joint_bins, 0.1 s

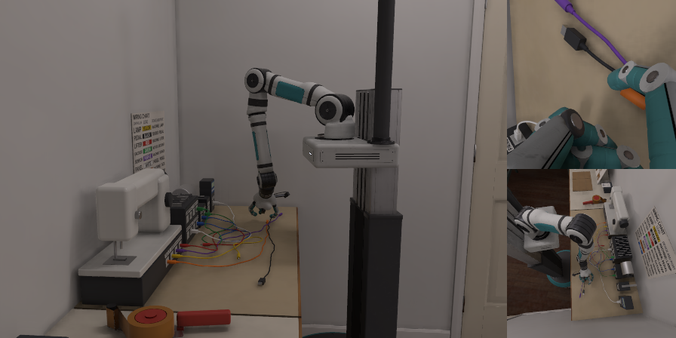R joints 36 65 126 44 -50 -123, 311 -346 45, 3 -68 -74, 69 54 -47, 43, tips 0 25 113, 36 -12 146, -16 -18 81, -22 31 147, -27 -9 147. Torso joints 814. Base. Camera 384 1657 561, -1 -99 -15, -100 1 0

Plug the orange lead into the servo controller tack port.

132 129 127 121 127 132 69 128 128 128 128 128 128 128 128 128 128 128 128 128 128 128 128 128 128 128
